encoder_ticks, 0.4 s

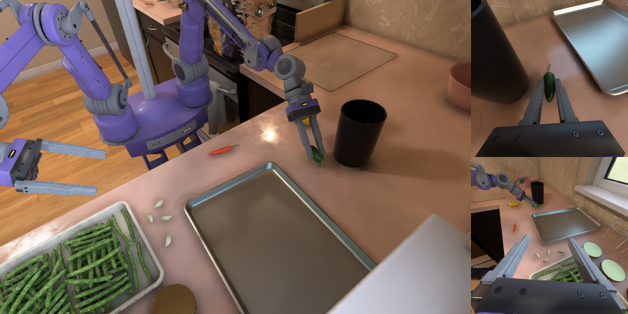R joints 38 17 89 70 97 81, 490 -301 193, 41 81 -42, 88 -47 -5, 80. L joints 8 13 109 37 39 133, 613 186 31, 73 -25 -63, -32 -95 0, 22. Torso joints 255. Camera 959 -267 570, -61 36 -70, 58 81 -8
2481,2240,3059,2841,3156,2974,80,2144,2192,3286,2463,2489,3563,22,255

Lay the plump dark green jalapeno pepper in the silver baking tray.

2481,2240,3059,2841,3156,2975,80,2151,2154,3233,2471,2492,3555,17,255
